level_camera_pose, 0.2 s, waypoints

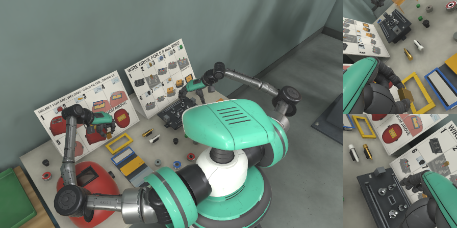R 102 866 893, 0 100 0, -97 0 22, 96, tips 15 -12 123, 21 106 124, 4 106 125, -13 107 122, -28 104 102. L -287 885 704, 0 100 0, -78 0 -63, 8, tips 15 -30 124, 16 -61 125, 7 -45 63, -10 -42 56, -22 -42 51. Base. Camera 1032, 0 73 68, 100 0 0
R526717473500600500403500522096t500500500i500500500m500500500r500500500l500500500 L428721426500600500422500437008t500500500i500500500m500500500r500500500l500500500 B500500500

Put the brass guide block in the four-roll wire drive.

R526716473500600500403500523096 L428721426500600499422500437000t502484495i502515495r500501501 B503456503
